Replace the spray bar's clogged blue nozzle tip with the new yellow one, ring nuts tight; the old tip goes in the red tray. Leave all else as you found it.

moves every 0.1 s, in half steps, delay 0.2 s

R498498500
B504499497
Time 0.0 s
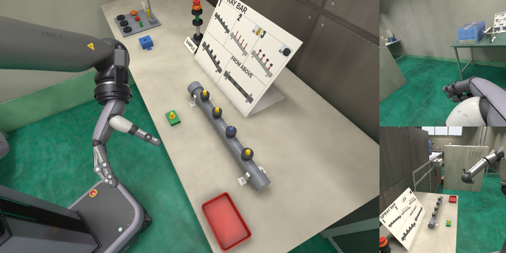C556 R468580286565547440427515433081t513490603i518589604m503589605r489590602e414517286

B514496491
B528491482
B541487473
B551484467
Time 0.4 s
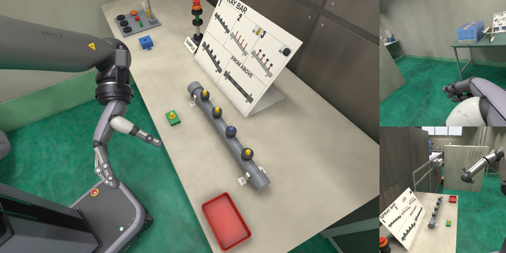C556 R471579285564547439426515435081t513490603i518589604m503589605r489590602e419517286

R505502505 B557481462
B560480461
B558481461
B553483465
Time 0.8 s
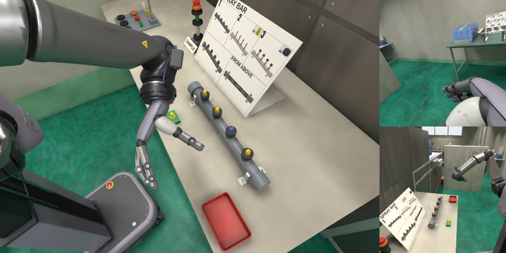C556 R492580282557547432419515443081t513490603i518589604m503589605r489590602e439517289

B544485471
B533489478
B519494487
hold
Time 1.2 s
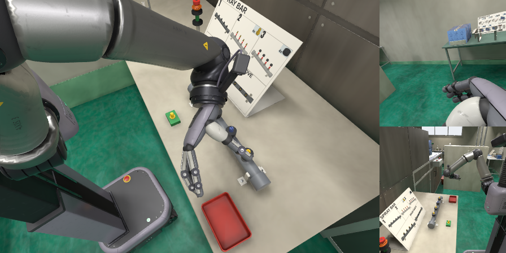C556 R508580278550547428415514450081t513490603i518589604m503589605r489590602e455517289

hold
hold
hold
hold
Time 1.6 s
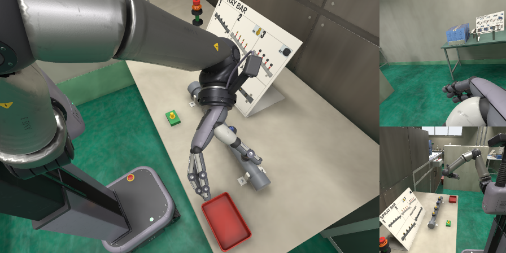C556 R508579277550547427414515451081t513490603i518589604m503589605r489590602e456517289

hold
hold
hold
E506507
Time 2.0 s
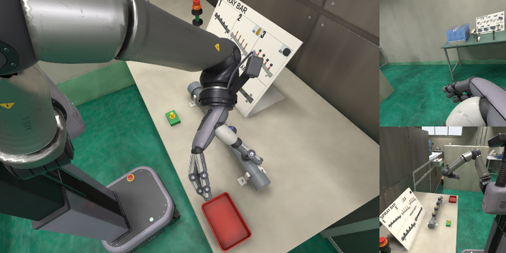C556 R509580277550547427414515451081t513490603i518589604m503589605r489590602e457517289

E527529
E556562
E584592
E598608
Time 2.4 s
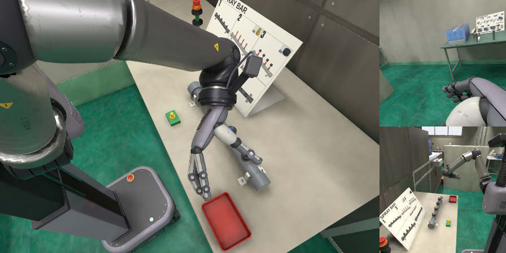C556 R509580277550547427414515451081t513490603i518589604m503589605r489590602e457517289

E593603
E570577
hold
hold
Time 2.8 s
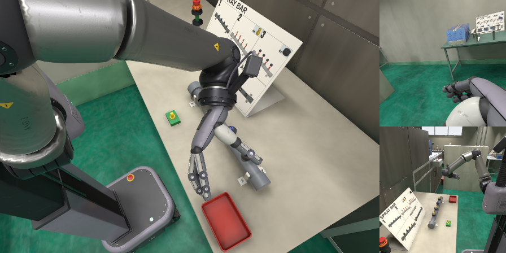C556 R509580278550547427414515451081t513490603i518589604m503589605r489590602e457517289

hold
hold
hold
hold
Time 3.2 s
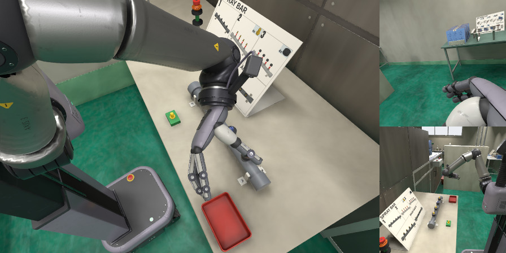C556 R509580277550547427414515451081t513490603i518589604m503589605r489590602e457517289

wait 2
Ri501500500r500493501
Rm501500500r500468497
Ri502500500m502500500r501447475
Rr502456458
Rr501479463
Rr501496480
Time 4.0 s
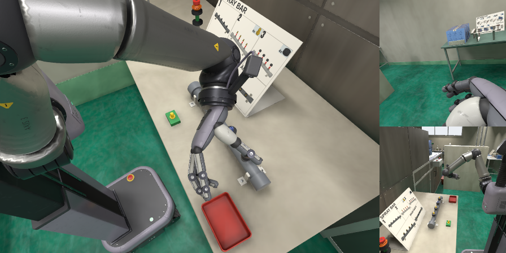C556 R509580277550547427414515451081t513490603i519589604m505589605r491544588e457517289

hold
Rr500500495
R498500502
R497510506506500501500
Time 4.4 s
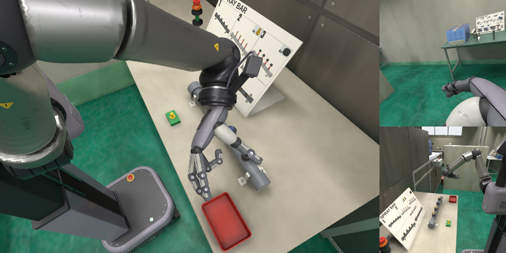C556 R509580277550547427414515451081t513489603i520589604m505589605r492533559e457517289

R496528516516500502500
R494550527530500502500e509506493
R491574543544502505500e514510490
R486594565558504505500e516512488
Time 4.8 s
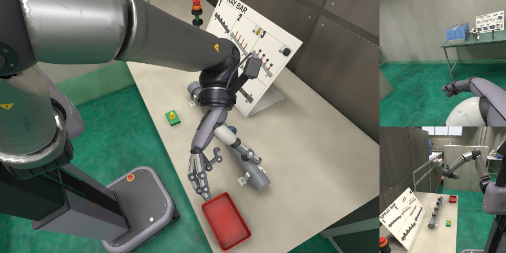C556 R509582279550551430414516452081t513489603i520589604m505589605r491534556e458517288

R479608588572508505500e521518481
R471616613584514505500e524520475
R463614640594524504500e528524472
R459604666605534504500e531528468
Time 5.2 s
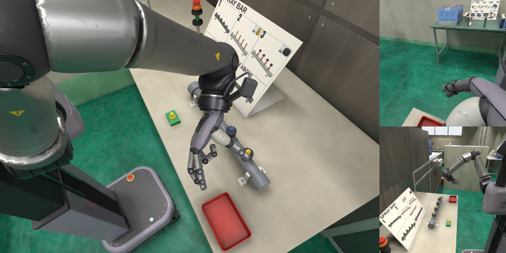C556 R506598290546572448412529461081t513489603i520589604m505589605r491534556e461520286

R460582688611546503500e532532464
R465556705615560503500e530536460
R478522711615574505500e531540458
R497490706612588509500e531544456
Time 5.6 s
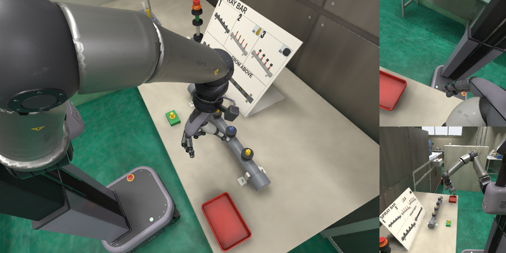C556 R500616318539591488408539499081t513489603i520589604m505589605r491534556e466524282

R522462687605600512500e531546454
R547444657597612517500e529550452
R569436620586620523500e528552452
R585440578574626529500e524554451
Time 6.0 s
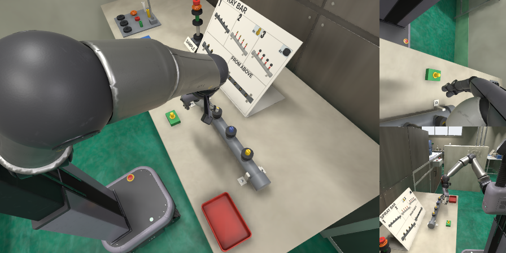C556 R500615351538589525422516560081t513489603i520589604m505589605r491534556e470531276

R596452537561628536500
R596472496546626541500
R586492466534622546500e515554456
R569510444523616550500e512552457
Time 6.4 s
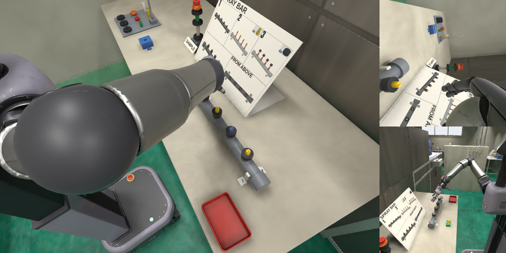C556 R514605364544584531480475595081t513489603i520589604m505589605r491534556e474539269

R547528428512606552500e510552459
R526540421504596553500e507546465
R506546420498584552500e504540470
R489544428495570548500e502532474
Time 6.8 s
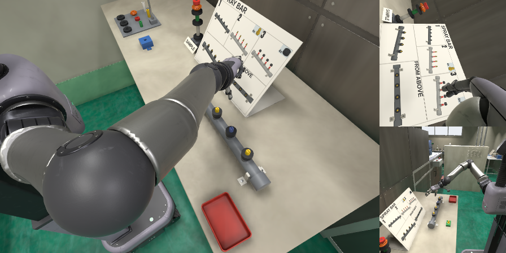C556 R525607355534592516548468582081t513489603i520589604m505589605r491534556e476546263

R479540436491558543500e501526480
R476532446490546537500e500522484
R476526458491534531500e500518488
R480518471493524521500e499512492
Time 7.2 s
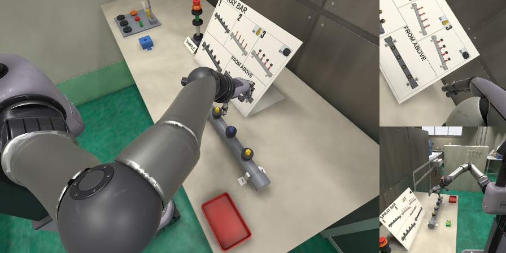C556 R523615343512599505582487556081t513489603i520589604m505589605r491534556e476551259

R486510484496514514500
hold
hold
hold
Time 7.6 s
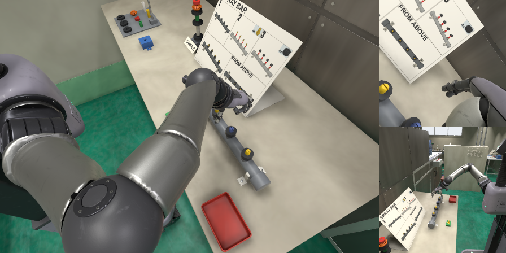C556 R520618338500600500589500545081t513489603i520589604m505589605r491534556e476553258

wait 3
R498498502
hold
R497498504
hold
R498498502
hold
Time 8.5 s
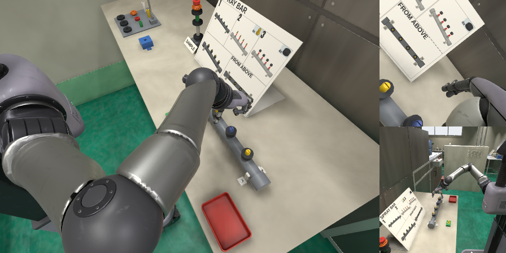C556 R519618338500600500590500544081t513489603i520589604m505589605r491534556e476553258

hold
R498498502500546500500
R498498502500592500500
R497498504498630500500
R499498506498644498500
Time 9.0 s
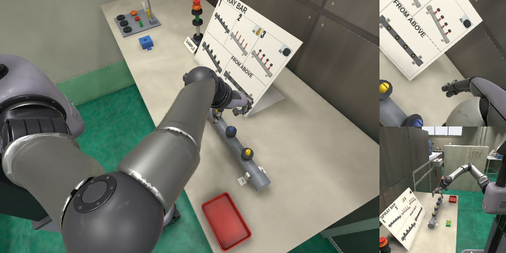C556 R519618337499600500596501526081t513489603i520589604m505589605r491534556e477550262

R499498504498648498500
R500498502499650496500e525488629
R498498502498650498500
R495500503498648498500
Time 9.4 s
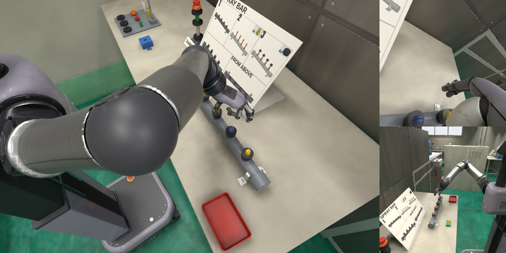C556 R520618338499600500585501448081t513489603i520589604m505589605r491534556e481543283

R495500503500648500500
R495498503500648498500
R496498501498648500500
R496498501498648500500e508534552
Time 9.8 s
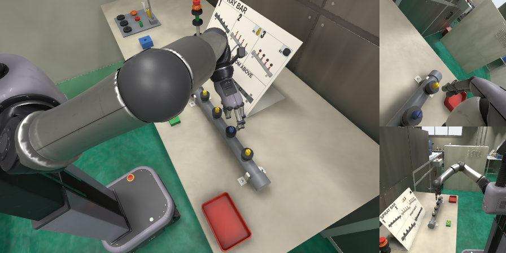C556 R520618338500600501518501402081t513489603i520589604m505589605r491534556e484547299

R498498502500648500500
R498498502500648498500
R498498502500648500500
R498498500500648500500
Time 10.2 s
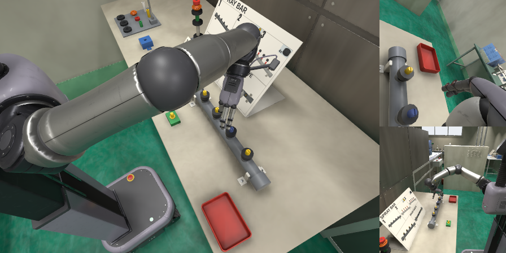C556 R519618338500600500439501421081t513489603i520589604m505589605r491534556e486553305

R498498500500648500500
R498498500500648500500e509518410
R496498499500650500500e506524380
R496496499500650502500e495528360
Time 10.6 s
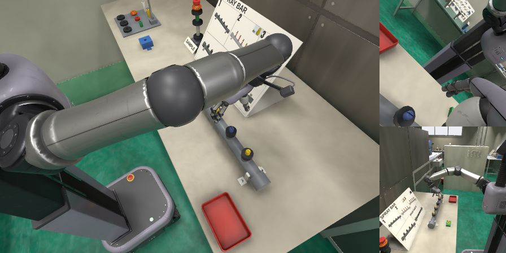C556 R520618338501600500400501491081t513489603i520589604m505589605r491534556e488556297

R498496500502650500500
R498494502502648500500
R496494501502648498500
R495494503502642498500
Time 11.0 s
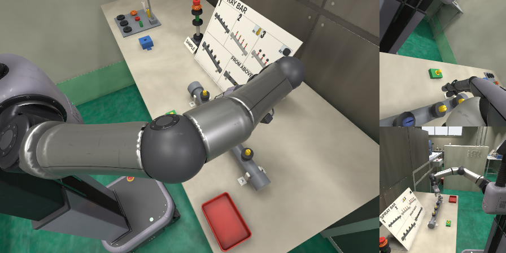C556 R520618337500600499427501568081t513489603i520589604m505589605r491534556e486559276

R493496503504602501500e460502417
R495496505504558501500
hold
hold
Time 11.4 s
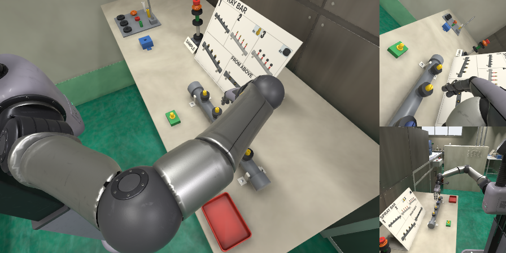C556 R519618338500600500482500598081t513489603i520589604m505589605r491534556e480558261

hold
hold
R502514488500504500500t500508501i500489501m500492500
R507530479500506500500t500512501i500485501m500488500
R507550479500508500500t500513501i500487500m500488500
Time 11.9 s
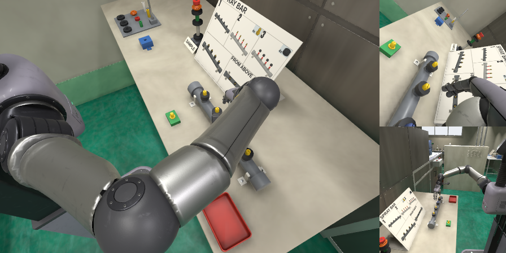C556 R519618338500600500485500599081t513490603i520588605m505589605r491534556e479559260

R504560486t500512500i500491500m500488500
R499568496t500505500i500495500m500495500
R498568500t500505500i500497500m500495500
R498562502t500504500m500498500
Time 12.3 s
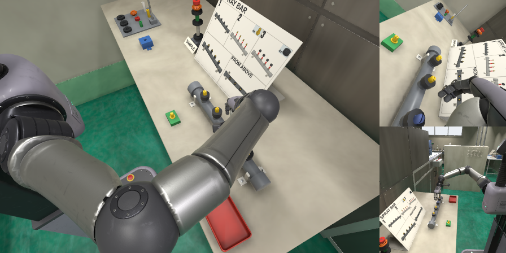C556 R521626335500600500488500599054t513506605i520571605m505573605r491534556e480562259

R498550500t500513499i500494500m500494499r500500498
R498534500500496498500t500504500i500495500m500495500r501500500
Rt500504500i500495500m500495500
R498506502500494498500t500503500i500495500m500495500r500500501
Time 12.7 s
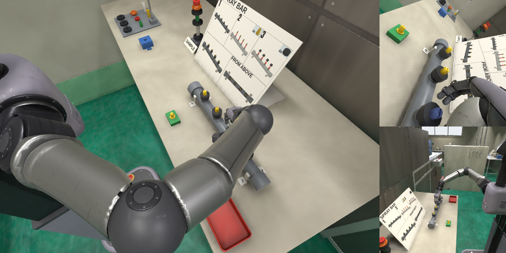C556 R521636335500600500489500599041t513514604i520567605m505568605r491534555e481565261

R498500502498494500500i500495500m500495500
R498498502498492500500t500504500i500495500m500495500
R500498502500492500500t500504500i500500499m500495500
Ri500501500m500495500
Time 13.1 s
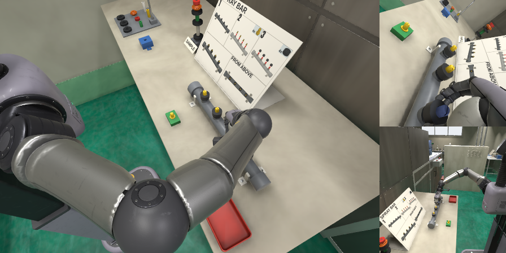C556 R521637335500600500485500599032t513517604i520562606m505562605r492534556e482565261

Rt500510498i499493499m500496499r500500499
Rt502524492i499486497m500489496r500500498
Rt502527490i498484496m500487494r500500497
Rt502528490i498484496m499485494
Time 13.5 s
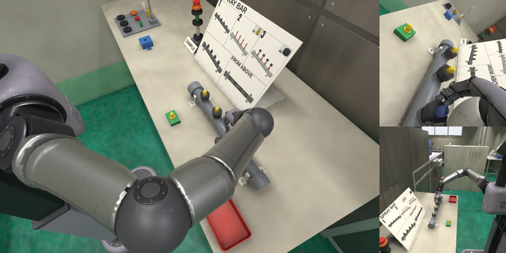C556 R521637335500600500482500598029t513519604i520560605m505560606r492534555e482565262

Rr500500498
R498498502498476500500t502528489r500500498
R500500500498434500500t503532487i498483495m500483494r500500498
R500500502498392500500t503534485i498481494m500482493r500500498
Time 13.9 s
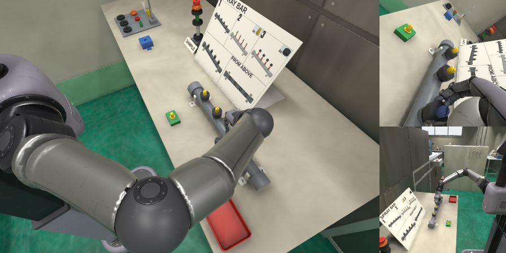C556 R521637335500600500480500598026t513520604i520559605m504560605r492534552e482565262

R500500502500366502500t503535484i498480493m500481492r500500498
R498500502500354502500t503536483i497479493m500480492r500501498
R498500502500352502500r500501498
R498500502500350502500i496480493
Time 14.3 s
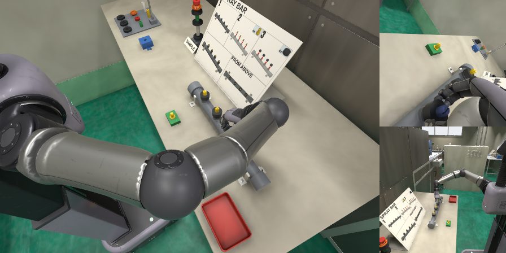C556 R521637335501600499425501566025t514521604i521559605m505560605r492534549e488568277

R496500501500350502500r500501499
R496500501500350502500
R496500501498350502500
R496500501498348500500
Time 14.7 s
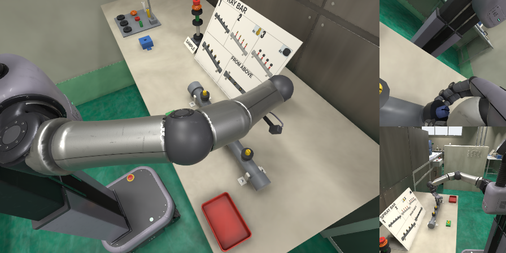C556 R521637335501600501401501489025t514521604i520558605m505559605r492535548e491570295

R496500501498348500500
R496500501498348500500t501537482m500482492r500501499
R496500499498350500500
R496500499498350500500
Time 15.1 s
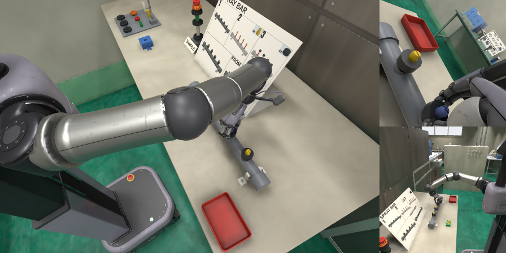C556 R521637335500600501442501419025t515520604i520558605m505558605r492536547e490566302

R496500499498350500500
R496500499498348500500
R496500499498348500500
R496500499498348500500
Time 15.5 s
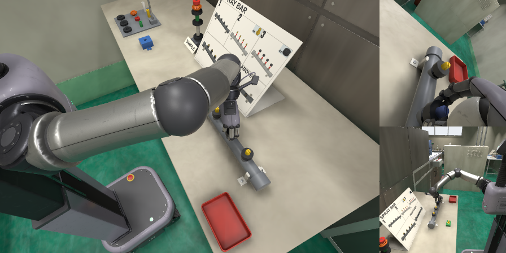C556 R521637335500600500521500402026t515520604i520558605m506559605r492536547e489559298

R496500497498350502500
R496500497500350502500
R496500497500350502500
R496500497500348500500
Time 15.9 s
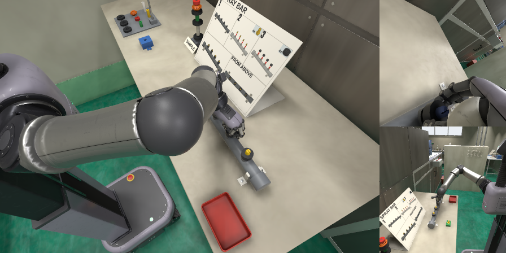C556 R521637335500600500587500450026t514520604i520558605m506558605r492536547e486554284

R496500497500348500500t500538482i498482494e459524370
R496500497500372498500t499521494i499490498m499491497
R496500497500416498500t500499500i499500500m500499500
R498502498500456498500t500498500i499501500m500501500
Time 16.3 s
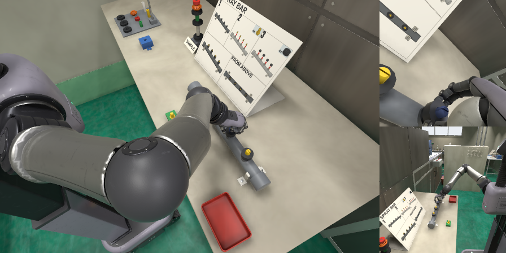C556 R521637335499600499596501529026t514520604i520558605m506559605r492536547e481556265

R498502500t499497500i499502500m500502500
Rt498497500i500503500m500503500
Rt498492500i500507500m500508500r500499502
Ri500509500r500499504
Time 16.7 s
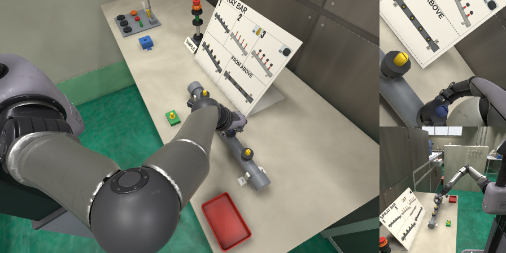C556 R521637335500600499588500547033t515516605i520562606m506561605r492536547e479557261

Rt499496500i500505500m500504500r500499504
Ri500501500r500499505
Rr500499504
R498498502500526500500t499501500i500499500r500499504
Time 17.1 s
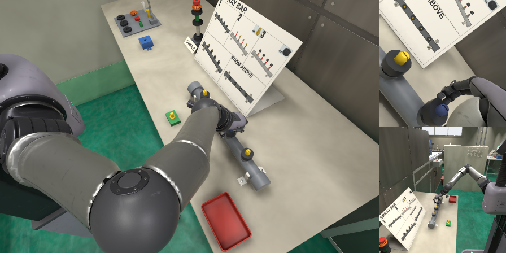C556 R521637335500600500588500547046t513510605i520569606m506568605r492535551e479557261

R498498502500570500500
R498500502500612500500
R497498504500636498500
R499498504500644498500
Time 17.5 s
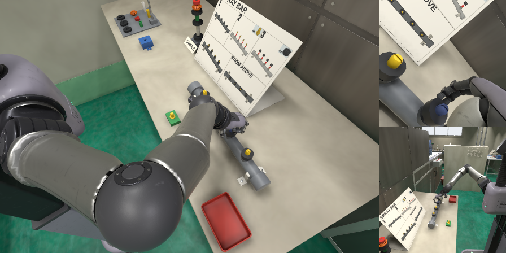C556 R521637334499600500598501519045t513511605i520568606m506568605r492534555e482555267

R498498502498648498500e531502618
R498498502498648498500
R496500501498648498500
R495498503498648498500
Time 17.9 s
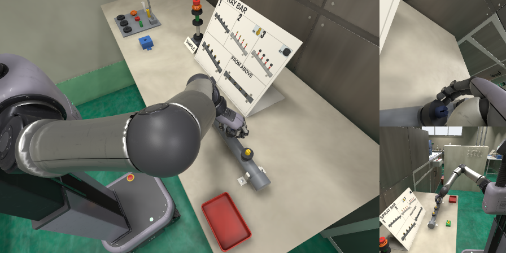C556 R521637334500600500581500441044t513511605i520568606m506568605r492534555e487555285

R495498503500648500500
R495498503500648500500
R496498501500648500500
R496500501500648500500
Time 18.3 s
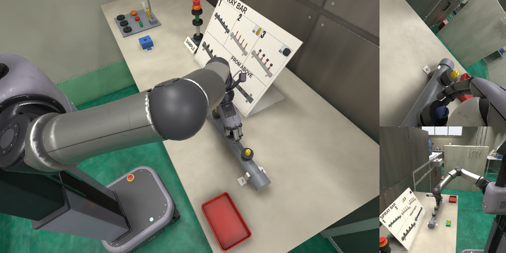C556 R521637335500600500511500401044t513511605i520568606m506568605r492534555e489560298

R498498502500648500500
R498498502500648500500
R498498502500648500500
R498498500500648500500
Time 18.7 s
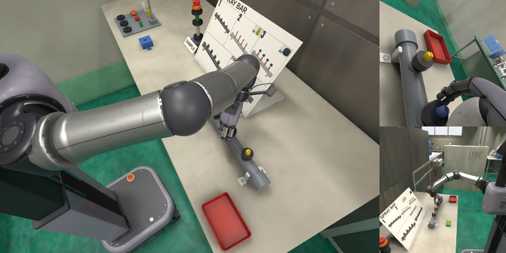C556 R521638335500600500434500425044t513511605i520568606m506568605r492534555e490567302

R498498500500648500500
R498496500500648500500
R498496500500648500500
R498496500500648500500
